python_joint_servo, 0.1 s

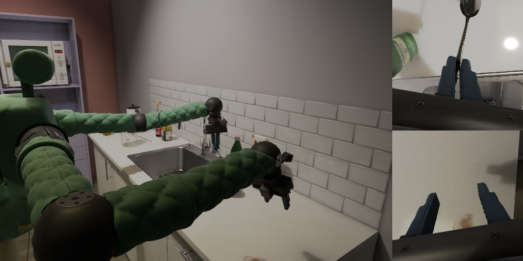R joints 36 95 -36 109 -87 58 1, 678 -659 1096, 48 13 -87, 26 -97 0, 55. L joints 80 12 -68 83 -100 101 -40, 831 -134 1107, 0 -12 -99, -95 31 -3, 8. Torso joints 705. Camera 49 -1160 1533, 52 81 -26, 84 -54 0
right.servo_j([0.633, 1.665, -0.637, 1.909, -1.516, 1.014, 0.020])
right.gripper.move(0.055)
left.servo_j([1.398, 0.212, -1.192, 1.448, -1.747, 1.767, -0.703])
left.gripper.move(0.008)
torso.move(0.705)

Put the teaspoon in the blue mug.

right.servo_j([0.632, 1.666, -0.638, 1.910, -1.517, 1.012, 0.022])
left.servo_j([1.475, 0.192, -1.287, 1.462, -1.776, 1.755, -0.840])
left.gripper.move(0.000)
torso.move(0.706)
